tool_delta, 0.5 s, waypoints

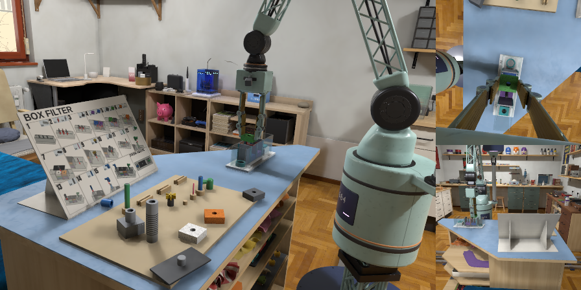R 145 328 1288, 0 100 -1, -87 0 50, 52. Base. Camera 465, 2 29 96, 100 -6 0

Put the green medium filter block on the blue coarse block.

R501502507501500500488 B500500500
